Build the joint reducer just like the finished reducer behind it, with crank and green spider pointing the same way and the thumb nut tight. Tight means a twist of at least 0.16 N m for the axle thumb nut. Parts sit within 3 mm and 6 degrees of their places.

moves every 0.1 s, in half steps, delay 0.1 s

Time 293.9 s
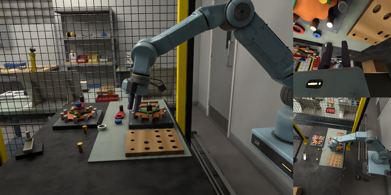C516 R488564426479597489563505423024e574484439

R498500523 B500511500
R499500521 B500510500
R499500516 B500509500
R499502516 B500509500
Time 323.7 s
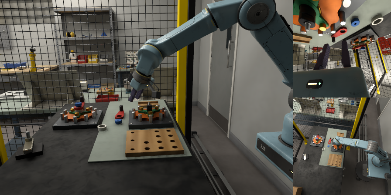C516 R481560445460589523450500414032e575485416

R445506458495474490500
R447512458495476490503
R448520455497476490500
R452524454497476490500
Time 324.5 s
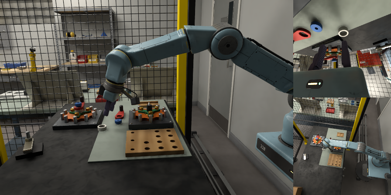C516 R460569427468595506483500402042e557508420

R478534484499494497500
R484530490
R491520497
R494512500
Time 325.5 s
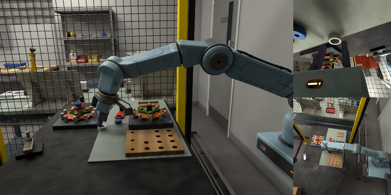C516 R456576425469595505485500401042e553517421

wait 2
R498502499
R498506499
R498508499
R500510500
R500514500
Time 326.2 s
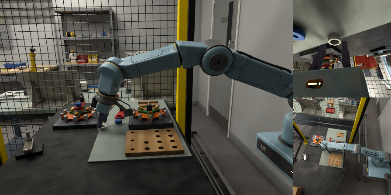C516 R456577425469595505485500401042e553518421

R498514499
R498512499
hold
R500504500
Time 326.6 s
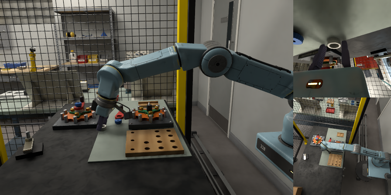C516 R456580425469595505485500401042e552519421

hold
hold
R500500500500500500460
R500500500500500500460
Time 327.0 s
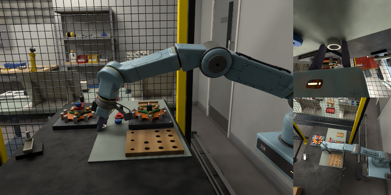C516 R456580425469595505485500401042e552519421

R500500500500500500460
hold
hold
hold
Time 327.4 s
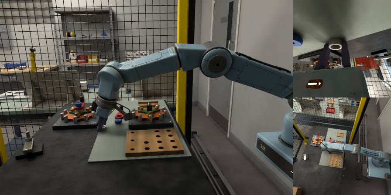C516 R456580425469595505485500401030e552519421

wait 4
R499498502
R499496502
R500492500
R502486501
R504482501
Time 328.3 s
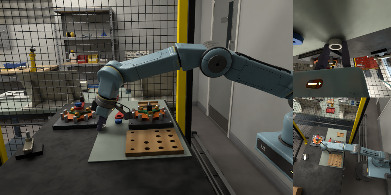C516 R456579425469595505485500401030e552518421

R506480502
R511480504500502500500
R516480508500504500500
R519482511500504500500
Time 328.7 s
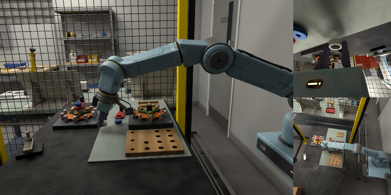C516 R458574426469595505484500401030e555513421

R519486511501504498500
R521486512501506498500
R521484512500506500500
R523486512500504500500
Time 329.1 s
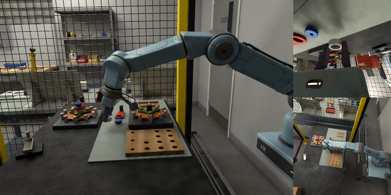C516 R462571428470595506480500402030e558507421

R523486512500504500500
R522484510500504500500
R522484510500506500500
R521484512
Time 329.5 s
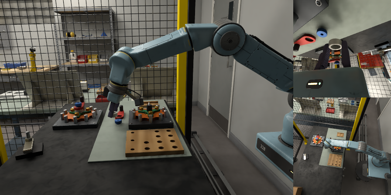C516 R467568430470595507477500403030e562500420

R521488513500504500500
R523486512500506500500
R524488510501506498500
R522488510501504498500
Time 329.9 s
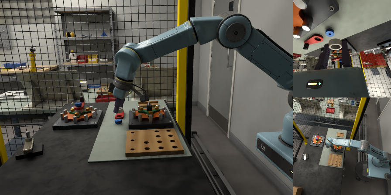C516 R472565433470595508473500404030e566495421

R521490512500504500500
R523490512500506500500
R523492512500506500500
R523492512500504500500
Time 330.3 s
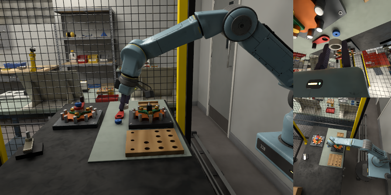C516 R477563436471595509470500405030e570490421

R526492511500504500500
R528492512500504500500
R526494511500506500500
R525494513500506500500
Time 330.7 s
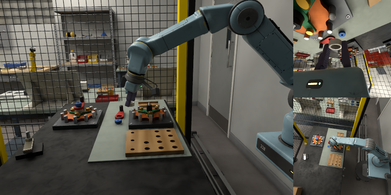C516 R482561438471595510467500406030e574486421

R527496514501504498500
R527496514501504498500
R525496513500506500500
R524494510
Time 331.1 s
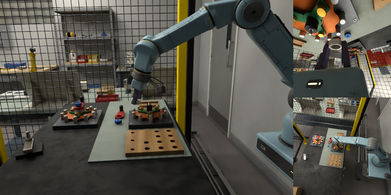C516 R488560441472595512463500407030e578482421

R524494510500504500500
R524496510500506500500
R524496510500506500500
R526498511500504500500
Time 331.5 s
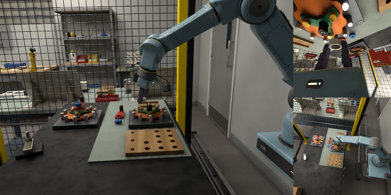C516 R493559443472595513459500409030e582478422

R524502510500504500500
R518508508
R513516505
R507518504
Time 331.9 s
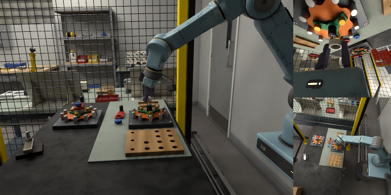C516 R498560445472595513457500410030e584477422

R503514503
R500510500
R500506500
hold
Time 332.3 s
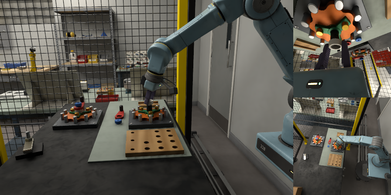C516 R499563446472595513457500410030e584477422

hold
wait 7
R499502502
hold
R501502503
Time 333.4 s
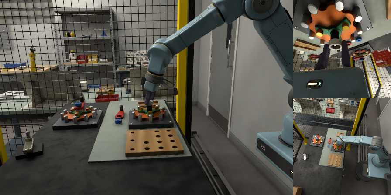C516 R498563446472595513457500410030e583477422

R501504503
hold
R500506500
R500506500
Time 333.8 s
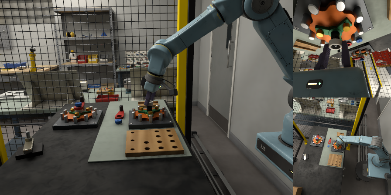C516 R499564446472595513457500410030e583477422

R500506500
R500504500
R500504500
hold
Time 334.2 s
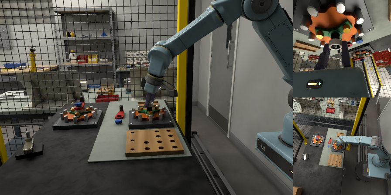C516 R499565446472595513457500410030e583478422

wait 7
R500502500
R498504499
R498506499
R500506500
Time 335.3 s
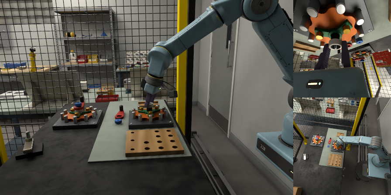C516 R498566446472595513457500410030e582478422

R500508500
R500508500
R500508500
R500508500
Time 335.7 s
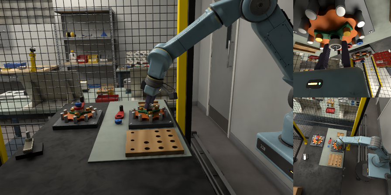C516 R498567446472595513457500410030e582479422

R499508502
R500508500
R500506500
R500506500
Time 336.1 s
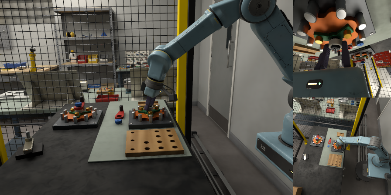C516 R499569446472595513457500410030e581479422

R500506500
hold
R500502500
hold
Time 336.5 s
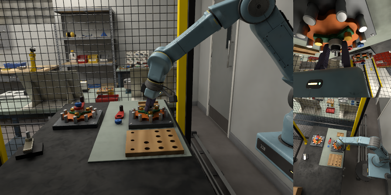C516 R499570446472595513457500410030e581479423

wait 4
R500502500500500500515
R500502500500500500505
hold
hold
hold
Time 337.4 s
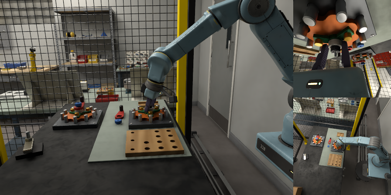C516 R499570446472595513457500410035e581479423

hold
R501498498
R499498497
R499494497
R500488500
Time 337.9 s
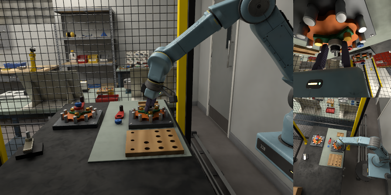C516 R498570446472595513457500410035e581479422

R500478500
R499468502
R494458504
R488454511499496497503
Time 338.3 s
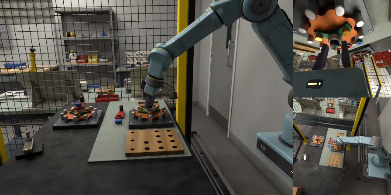C516 R498565446472595513457500410035e583477423

R473470524499488496503
R457492538500482494495
R449502544498480493500
R449500544498480493493
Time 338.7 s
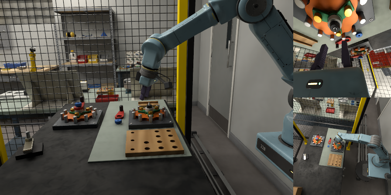C516 R491559452474596510466501406032e577482430

R451504544498480493500
R450510542498478493500
R450518542498478495500
R450522540498480495500
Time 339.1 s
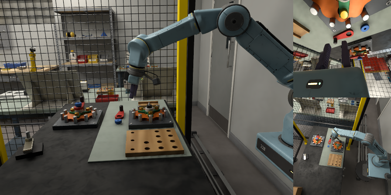C516 R480561461479598505482501402029e567494439

R456526536498482493500
R460528531498484495503
R473528522499490497500
R485528514500494500497
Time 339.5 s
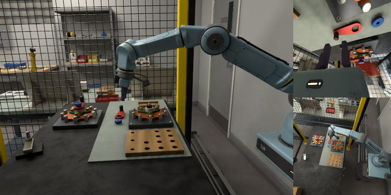C516 R471566469482598501495500400032e558508447

R491520507500498500500
R494514504
hold
hold
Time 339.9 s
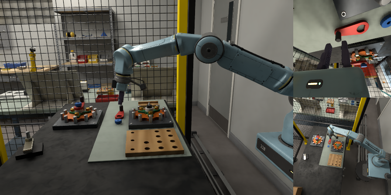C516 R469570470483599501496500400027e556512448

hold
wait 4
R499502502
R497506501
R498512499
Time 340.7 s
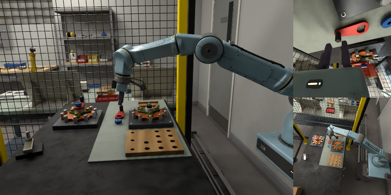C516 R469571470483598501496500400027e556512448

R498516499
R498520499
R500522500
R501520498
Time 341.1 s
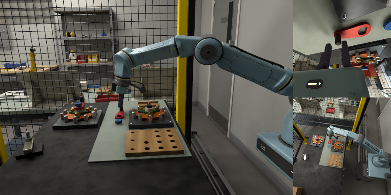C516 R469574470483599501496500400027e556513448

R501516498
R500512500
R499508502
hold
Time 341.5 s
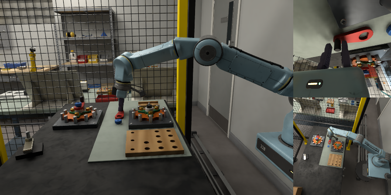C516 R469578470483598501496500400027e555514448

hold
R500500500500500500473
hold
hold
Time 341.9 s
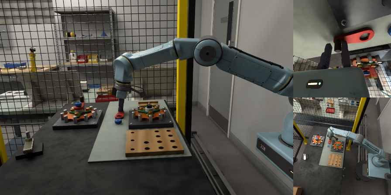C516 R469578470483598501496500400023e555514448

hold
hold
hold
hold
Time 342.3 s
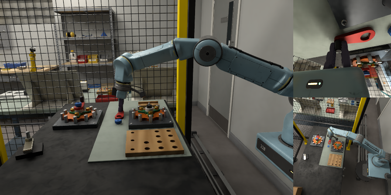C516 R469578470483598501496500400014e555514448

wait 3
R500498500
R502496501
R500492500
R500488500
R500484500
R501480498
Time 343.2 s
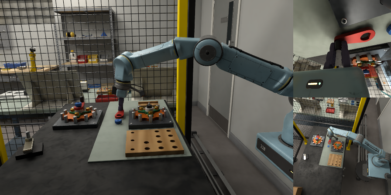C516 R469576470483599501496500400014e556513448

R501476498
R503476499
R507476498500498500500
R511478498500496500500
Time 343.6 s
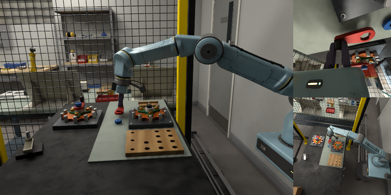C516 R470571470483598501496500400014e557511448

R512478496
R514482496500496500500
R515484494
R515486494500498500500
